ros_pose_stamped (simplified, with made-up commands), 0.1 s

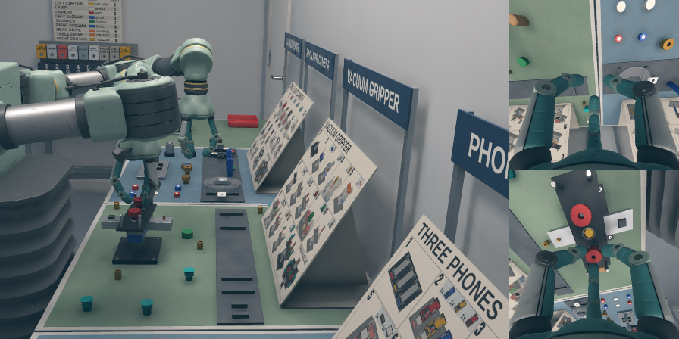R 356 67 115, 0 0 -100, -67 74 0, 28, tips 0 -22 146, 19 11 146, -19 10 147. L 467 325 149, 0 0 -100, -44 90 0, 35, tips 0 25 147, 23 -13 146, -22 -13 146. Base. Camera 504 -1087 523, 8 96 -28, 100 -7 4
right_pose: {position: {x: 0.3563, y: 0.0669, z: 0.1153}, orientation: {x: 0.362, y: -0.932, z: -0.002, w: 0.001}}
right_gripper: {position: 0.0277}
right_thumb: {thumb_x: 0.0000, thumb_y: -0.0220, thumb_z: 0.1463}
right_index: {index_x: 0.0194, index_y: 0.0105, index_z: 0.1464}
right_middle: {middle_x: -0.0190, middle_y: 0.0100, middle_z: 0.1468}
left_pose: {position: {x: 0.4669, y: 0.3252, z: 0.1490}, orientation: {x: 0.224, y: -0.975, z: 0.001, w: 0.001}}
left_gripper: {position: 0.0353}
left_thumb: {thumb_x: 0.0000, thumb_y: 0.0253, thumb_z: 0.1470}
left_index: {index_x: 0.0225, index_y: -0.0132, index_z: 0.1465}
left_middle: {middle_x: -0.0224, middle_y: -0.0126, middle_z: 0.1464}
base: {forward: 0.0000, left: 0.0000, turn_left: 0.000}

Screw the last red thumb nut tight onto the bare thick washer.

right_pose: {position: {x: 0.3563, y: 0.0661, z: 0.1152}, orientation: {x: 0.659, y: -0.752, z: 0.001, w: -0.001}}
right_gripper: {position: 0.0291}
right_thumb: {thumb_x: 0.0000, thumb_y: -0.0225, thumb_z: 0.1462}
right_index: {index_x: 0.0191, index_y: 0.0103, index_z: 0.1463}
right_middle: {middle_x: -0.0199, middle_y: 0.0109, middle_z: 0.1468}
left_pose: {position: {x: 0.4671, y: 0.3251, z: 0.1489}, orientation: {x: 0.224, y: -0.975, z: 0.001, w: 0.001}}
left_gripper: {position: 0.0360}
left_thumb: {thumb_x: 0.0000, thumb_y: 0.0255, thumb_z: 0.1470}
left_index: {index_x: 0.0228, index_y: -0.0134, index_z: 0.1466}
left_middle: {middle_x: -0.0227, middle_y: -0.0126, middle_z: 0.1465}
base: {forward: 0.0002, left: 0.0000, turn_left: 0.000}
